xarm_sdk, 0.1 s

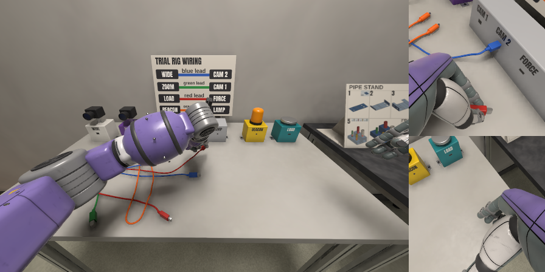R 419 -344 242, 5 66 -75, 61 -62 -50, 96, tips 15 -12 123, 21 106 124, 4 106 125, -13 107 122. L 650 6 74, 48 -49 -73, -32 -87 37, 0, tips 10 -37 124, 16 -55 126, 6 -45 63, -10 -43 56. Base. Camera 203 1 391, 85 1 -52, 1 -100 0
right.set_servo_cartesian([418.6, -344.4, 242.4, -146.3, -25.4, 28.7])
right.set_gripper_position(850)
right.move_thumb(15.0, -12.0, 123.1)
right.move_index(21.1, 105.7, 124.2)
right.move_middle(3.9, 106.4, 125.3)
right.move_ring(-12.5, 106.7, 121.6)
left.set_servo_cartesian([650.1, 6.5, 74.1, 153.2, -34.8, -4.1])
left.set_gripper_position(0)
left.move_thumb(10.2, -37.0, 124.2)
left.move_index(16.1, -54.6, 125.8)
left.move_middle(6.5, -45.0, 62.9)
left.move_ring(-9.9, -42.7, 55.8)
base.move(0.0, 0.0, 0.0)

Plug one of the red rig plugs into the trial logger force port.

right.set_servo_cartesian([418.6, -344.3, 242.2, -146.3, -25.3, 28.7])
right.move_index(21.1, 105.6, 124.3)
right.move_ring(-12.6, 106.7, 121.6)
left.set_servo_cartesian([645.8, 4.5, 55.6, 167.2, -38.3, -18.1])
left.set_gripper_position(2)
left.move_thumb(17.5, -61.1, 114.7)
left.move_index(20.7, -31.7, 115.3)
left.move_middle(6.4, -45.1, 63.5)
left.move_ring(-9.9, -42.9, 56.5)
